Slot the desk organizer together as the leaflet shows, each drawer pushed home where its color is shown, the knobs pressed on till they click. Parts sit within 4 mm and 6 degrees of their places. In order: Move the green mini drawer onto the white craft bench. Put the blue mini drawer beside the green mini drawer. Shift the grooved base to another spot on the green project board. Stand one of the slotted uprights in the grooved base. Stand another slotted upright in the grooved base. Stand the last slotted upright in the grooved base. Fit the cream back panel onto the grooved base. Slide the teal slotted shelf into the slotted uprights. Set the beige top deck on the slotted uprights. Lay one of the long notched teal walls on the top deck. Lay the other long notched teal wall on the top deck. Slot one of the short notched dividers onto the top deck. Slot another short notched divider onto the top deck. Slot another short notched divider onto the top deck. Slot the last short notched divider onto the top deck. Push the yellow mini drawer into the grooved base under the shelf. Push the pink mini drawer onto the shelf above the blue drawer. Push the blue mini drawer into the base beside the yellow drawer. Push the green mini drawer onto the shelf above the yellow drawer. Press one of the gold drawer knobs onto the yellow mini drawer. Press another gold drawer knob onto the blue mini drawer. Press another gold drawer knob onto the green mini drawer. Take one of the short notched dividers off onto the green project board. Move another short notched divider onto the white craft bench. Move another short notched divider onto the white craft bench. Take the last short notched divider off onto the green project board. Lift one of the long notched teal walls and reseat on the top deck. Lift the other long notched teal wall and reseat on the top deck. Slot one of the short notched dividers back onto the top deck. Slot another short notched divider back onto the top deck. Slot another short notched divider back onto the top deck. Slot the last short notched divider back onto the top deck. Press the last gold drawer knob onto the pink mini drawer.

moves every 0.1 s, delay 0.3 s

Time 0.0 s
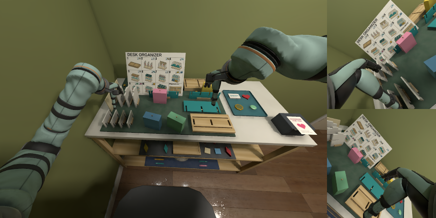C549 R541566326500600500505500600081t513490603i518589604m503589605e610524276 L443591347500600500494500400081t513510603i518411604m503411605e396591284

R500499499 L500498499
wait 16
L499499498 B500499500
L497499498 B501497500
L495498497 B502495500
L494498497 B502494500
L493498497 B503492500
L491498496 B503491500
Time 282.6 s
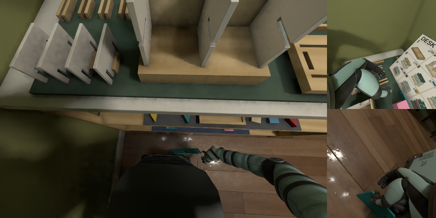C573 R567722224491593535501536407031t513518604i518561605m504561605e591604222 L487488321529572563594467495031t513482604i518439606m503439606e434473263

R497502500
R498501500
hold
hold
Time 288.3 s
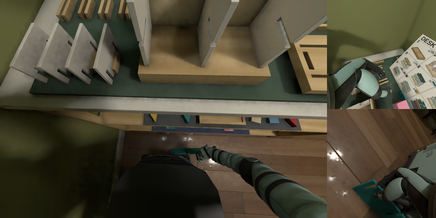C573 R560730226491593535501536407001t513531604i518544605m503545605e575611221 L487489321529572563594467495031t513482604i518439606m503439606e435473263

R503491498e509495506
R502492499
R502494499
R501495500
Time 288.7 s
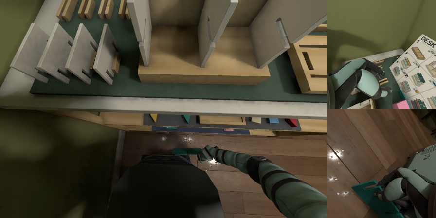C573 R562727225491593536501536407001t513531604i518544605m503545605e581608223 L487489321529572563594467495031t513482604i518439606m503439606e434473263

hold
hold
hold
R500497499
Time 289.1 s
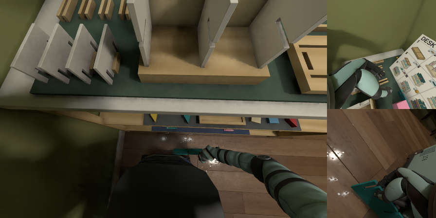C573 R562725225491593535501535407001t513531604i518544605m503545605e584607224 L487489321529572563594467495031t513482604i518439606m503439606e434473263

R501496499
R502494499
R503492499
R504491500i498489495m501493496
R505490500
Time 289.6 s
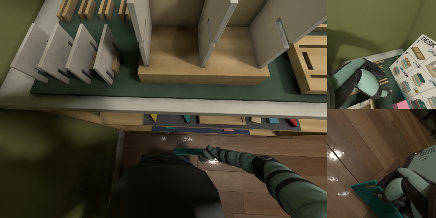C573 R563725225491593535500535406001t513531604i518544605m503545605e585607224 L487489321529572563594467495031t513482604i518439606m503439606e434473263

R506489499
R506488499
R506488500499500500500
R506489500
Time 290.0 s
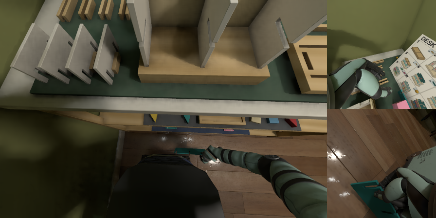C573 R565721225491593535501535407001t512531604i515544605m503545605e589604224 L487489321529572563594467495031t513482604i518439606m503439606e434473263

R505489500499501499500
R506488500499501498500
R506489501498501497500
R506489501498501497500
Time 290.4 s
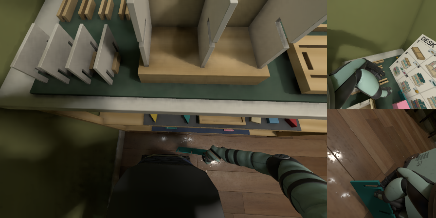C573 R568717225492594534500534406001t512531604i515544605m503545605e595601225 L487489321529572563594467495031t513482604i518439606m503439606e434473263

R505489501498502497500
R506490500498502497500
R505492500498501498500
R504493500498500498500
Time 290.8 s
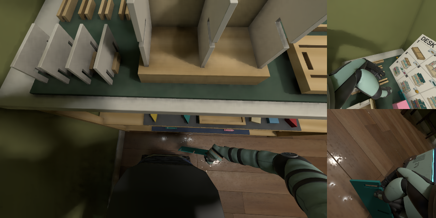C573 R570713225497595532500532405001t512531604i515544605m503545605e598598227 L487489321529572563594467495031t513482604i518439606m503439606e434473263

R502494500
R501495500500501499500
hold
R500498499500500500500
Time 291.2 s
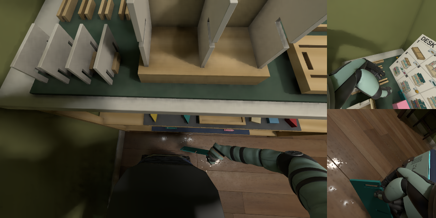C573 R573710225500596529500529404001t512531604i515544605m503545605e600596228 L487489321529572563594467495031t513482604i518439606m503439606e434473263

hold
hold
R499498500
hold
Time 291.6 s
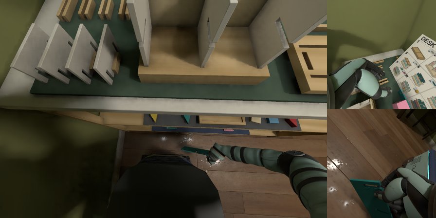C573 R573710225501596529500529404001t512531604i515544605m503545605e601596228 L487489321529572563594467495031t513482604i518439606m503439606e434473263

hold
R499499500
Rt501518492
hold
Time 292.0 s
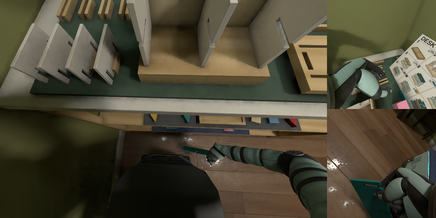C573 R573710225501596529500529404001t512531604i515544605m503545605e601596228 L487489321529572563594467495031t513482604i518439606m503439606e434473263

hold
R500497500 L499500499
R499494501e499497497
R499490502501500500500e498493493 Le499498505
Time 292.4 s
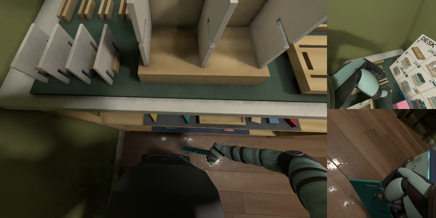C573 R573710225501596529500529404001t512531604i515544605m503545605e600596228 L487489321529572563594467495031t513482604i518439606m503439606e434473263

R500487502e496489491 L499499499e498496505
R500485500e494487491 Le497494505
R500483500e493484491 Le497493505
R499481500e491482490 Le497492505
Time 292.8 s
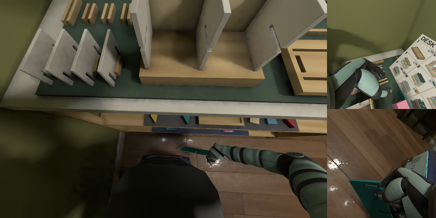C572 R573711228501596529500529404001t511531604i515544605m503545605e600598228 L487492323529572563594467495031t513482604i518439606m503439606e434475265

R499479499e490480490 L498501500e497491505
R500478499e489478491 Le497490504
R500478499e488478492 L499500499e498490503
R500478499e488479492 L499499499e499490502
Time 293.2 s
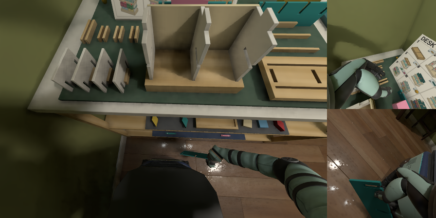C569 R573716235501596529499529404001t511531604i515544605m503545605e598603231 L487504330529572563594467495031t513482604i518439606m503439606e433483273

R500479498e488479492 Le499491502
R499480498e488481494 Le499492501
R499482498e489483495 L499499499e500492501
R500484498e490485495 L499498498e500493500
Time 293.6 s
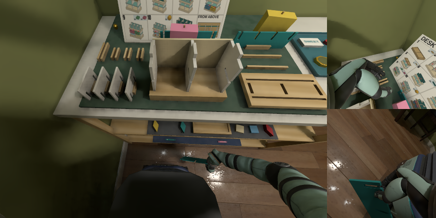C565 R573722243501596529499529404001t511531604i515544605m503545605e594608235 L488520338529572563594467495031t513482604i518439606m503439606e432493282

R500486498e491488496 Le500495500
R500489498e493491498 L499497499
R499493498e494495499 L499497499
Re497499500
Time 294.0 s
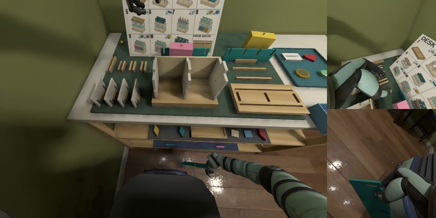C561 R574726248501596529499529404001t511531604i515544605m503545605e590611238 L488531344529572563594467495031t513482604i518439606m503439606e432500288

R500498499499500500500
hold
hold
hold
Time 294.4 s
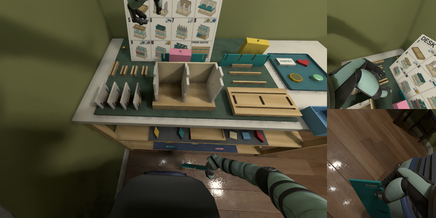C560 R574728250501596529499529404001t511531604i515544605m503545605e588612239 L489534346529572563594467495031t513482604i518439606m503439606e432501290

R499496500501500500500 L499499498
R499494501e499497500
R500491501e497493499 L499499499e501499501
R500487501e494489498 Le501496500
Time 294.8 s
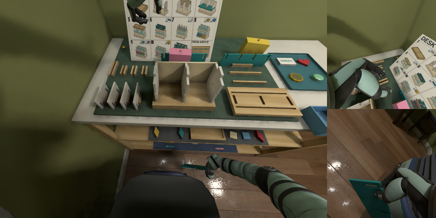C560 R574728249501596528499528404001t511531604i515544605m503545605e587612239 L489534346529572563594467495031t513482604i518439606m503439606e432501290

R499484500e492486497 L499499499e501495500
R499481500e489483496 Le501495500
R500480500e487482495 Le501494500
R500479500501500500500e486481494 Le501493499
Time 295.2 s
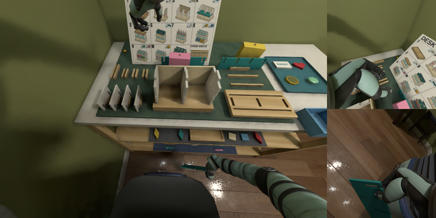C559 R574728252501596529499529404001t511531604i515544605m503545605e587613241 L489539348529572563594467495031t513482604i518439606m503439606e432504292

R500478499e485480494 Le501493498
R499478498e484480495 Le501493498
R499479498e484482495 L499499498e502493498
R500481499e484484496 Le502494498
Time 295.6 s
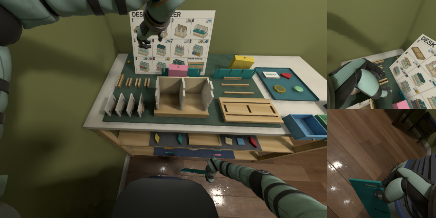C556 R574732259501595530499530405001t511531604i515544605m503545605e583617245 L489550355529572563594467495031t513482604i518439606m503439606e433512298

R500483499e484486497 L499498499e502495498
R499485498499500500500e485488497 Le502495498
R499488498e487491498 L499497499e501496499
R500492499e489495499 Le501498499
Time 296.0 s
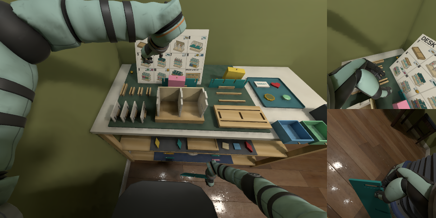C553 R574735265501595530498530405001t511531604i515544605m503545605e577619249 L490561361529572563594467494031t513482604i518439606m503439606e433519303

R499496499e492498500
hold
hold
hold
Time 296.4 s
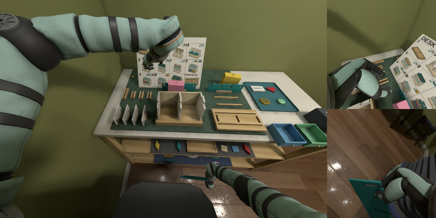C552 R575736267501596529498529404001t511531604i515544605m503545605e571620250 L490566364529572563594467494031t513482604i518439606m503439606e434522305

R500497500
hold
R501495500
R502492499
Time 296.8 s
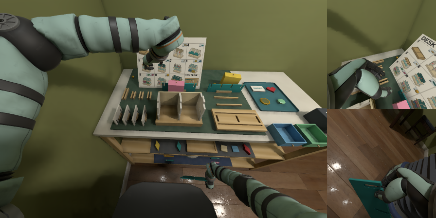C552 R574736267501596529498529404001t511531604i515544605m503545605e571620250 L490566363529572563594467494031t513482604i518439606m503439606e434522304

R504487499499501500500
R505483499498502500500
R507477499498502501500
R508472498498502501500
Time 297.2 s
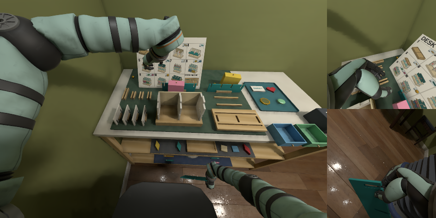C552 R575735267501596529498529404001t511531604i515544605m503545605e575619250 L490566363529572563594467494031t513482604i518439606m503439606e434522304

R509469498497503501500
R511467498497503501500
R512467498497503502500
R511468498497503502500
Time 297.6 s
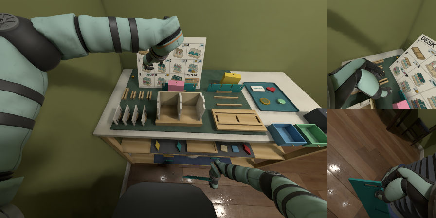C552 R578725266502597526495526403001t511531604i515544605m503545605e590612251 L490566363529572563594467494031t513482604i518439606m503439606e434522304

R511469498496503501500
R511469498496503501500
R510469498497503501500
R509468499497504501500
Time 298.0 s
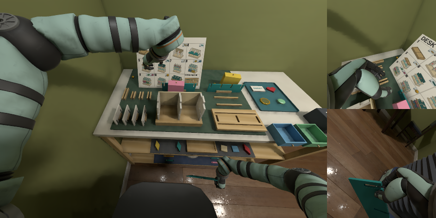C552 R583713265502598522491522403001t511531604i515544605m503545605e604602252 L490566363529572563594467494031t513482604i518439606m503439606e434522304

R509467500497504501500
R509466500497504500500
R509467500497504500500
R509467499497504501500
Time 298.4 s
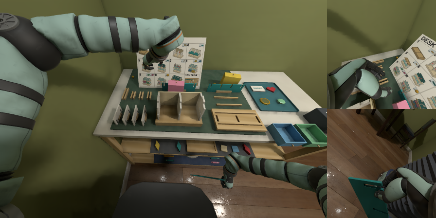C552 R588698264502599517485517403001t511531604i515544605m503545605e613591251 L490566363529572563594467494031t513482604i518439606m503439606e434522304

R508467499497505501500
R507468499497505500500
R507469499497504500500
R507469499497504501500
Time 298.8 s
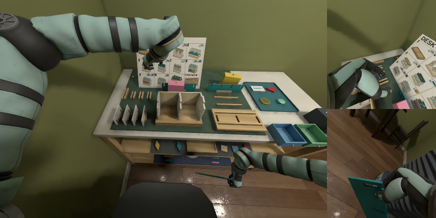C552 R592683264502599512479513403001t511531604i515544605m503545605e620580250 L490566363529572563594467494031t513482604i518439606m503439606e434522304

R506473499498504501500
R504479498498503500500
R503485498498502500500t502518494i502488495
R503489499
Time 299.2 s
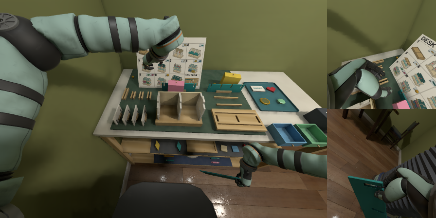C552 R595670263502600509472509404001t511531604i515544605m503545605e625570247 L490566363529572563594467494031t513482604i518439606m503439606e434522304

R501493499
Ri499491496
Rt502519492i499493497
hold
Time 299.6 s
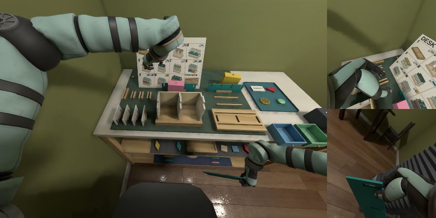C552 R597665263503600507470507405001t512531604i518543605m503545605e627564246 L490566363529572563594467494031t513482604i518439606m503439606e434522304

hold
hold
hold
R500498499
